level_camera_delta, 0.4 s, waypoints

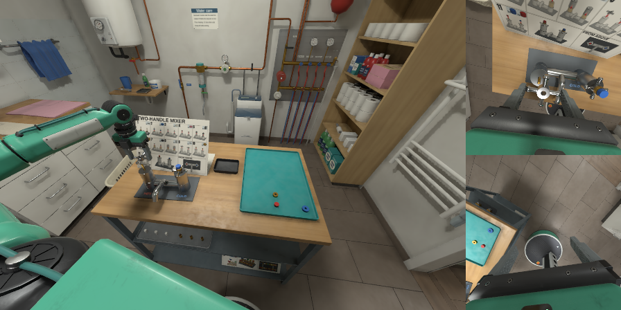R 522 327 114, 0 100 0, 57 0 -82, 110. L -403 445 509, 0 100 0, 100 0 -8, 71. Base. Camera 1469, 0 65 76, 100 0 0

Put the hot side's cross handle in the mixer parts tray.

R501500500 L650499501500500500495 B500500500
